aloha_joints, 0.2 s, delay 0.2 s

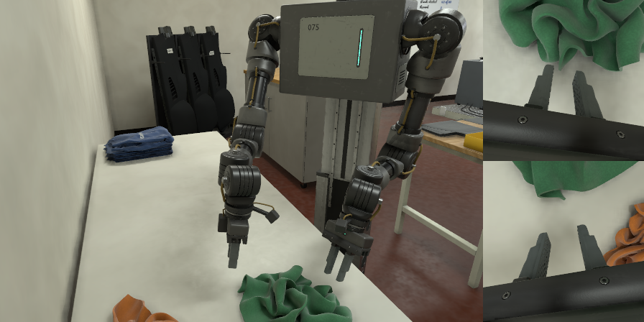R joints 30 -7 -25 67 -26 -91 -78, 570 -57 910, 14 -7 -99, 77 63 7, 36. L joints -9 -9 -9 105 19 -73 -30, 430 159 866, 39 -12 -91, -29 -96 0, 26. Torso joints 939. Base. Camera 1126 376 1446, -76 -54 -36, -57 82 -2
[-0.161, -0.153, -0.157, 1.840, 0.327, -1.268, -0.530, 0.24, 0.516, -0.120, -0.435, 1.176, -0.447, -1.594, -1.359, 0.33, 0.939, 0.000, 0.000, 0.000]

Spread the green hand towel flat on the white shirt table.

[-0.163, -0.145, -0.167, 1.815, 0.306, -1.226, -0.481, 0.24, 0.588, -0.165, -0.387, 0.928, -0.469, -1.500, -1.453, 0.33, 0.940, 0.000, 0.000, 0.000]
